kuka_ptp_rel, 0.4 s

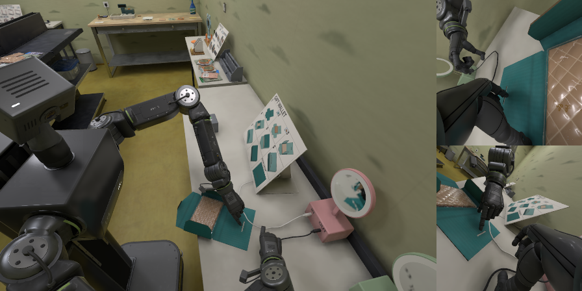R joints 72 40 -81 73 128 -51 -68, 590 -111 63, 6 30 -95, 18 93 31, 31, tips 12 9 91, 13 70 91, 5 36 63, -8 34 55, -18 33 50. L joints 104 26 -132 105 49 -21 39, 517 35 13, 22 9 -97, -39 92 -1, 54, tips 15 6 104, 13 -85 105, 5 -36 63, -8 -34 55, -18 -33 50. Torso joints 696. Base. Camera 429 -382 759, 5 74 -67, 100 -6 0

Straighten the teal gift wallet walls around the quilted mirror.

R: PTP_REL {A1 0.00, A2 0.11, A3 -0.01, A4 0.18, A5 -0.02, A6 0.06, A7 0.05}
R: GRIP(31.6)
L: PTP_REL {A1 -3.38, A2 -3.32, A3 3.34, A4 -11.02, A5 12.37, A6 -0.91, A7 -9.99}
L: GRIP(50.3)
L: SET_thumb({thumb_x -2.4, thumb_y -0.5, thumb_z -0.4})
